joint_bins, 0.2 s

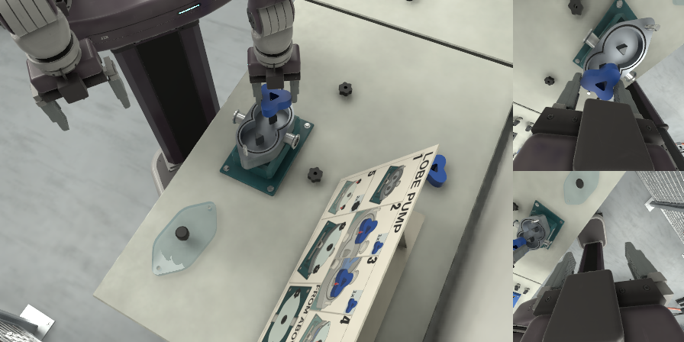R joints -9 2 12 131 0 34 9, 317 -148 333, 0 0 -100, 0 -100 0, 94. L joints -3 21 37 122 2 0 -21, 305 178 167, 0 0 -100, -36 -93 0, 61. Torso joints 894. Base. Camera 852 -23 943, -46 11 -88, 38 92 -8

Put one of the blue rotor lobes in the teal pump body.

128 133 118 134 128 127 128 255 124 115 165 102 139 129 122 140 128 128 128 128
